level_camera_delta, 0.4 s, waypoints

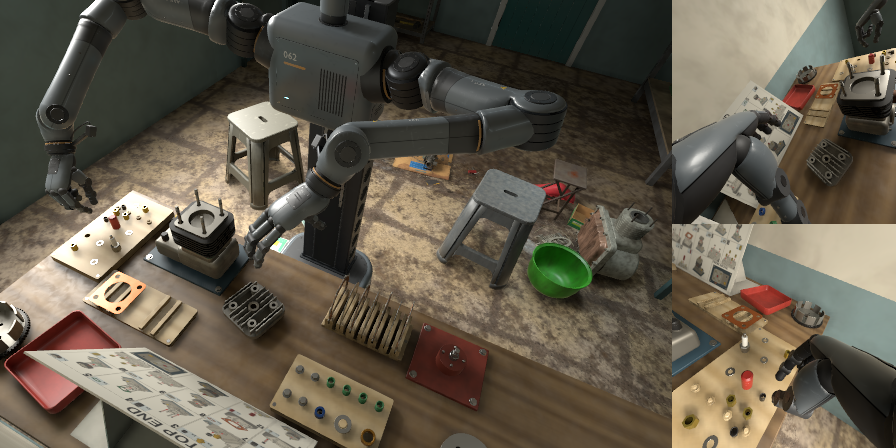R -573 770 747, 36 93 0, -24 9 -97, 5, tips 17 31 123, 25 62 125, 6 44 74, -13 40 66. L -41 588 511, 0 100 0, 86 0 51, 96, tips 16 29 114, 31 -122 114, 6 -122 115, -20 -122 112. Base. Camera 832, 7 72 69, 100 -9 0

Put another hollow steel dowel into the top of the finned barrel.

R519531503502500502502t500498500i500501500m500501500r500500500 L500500500t500500500i500500500m500500500r500500500 B500500500
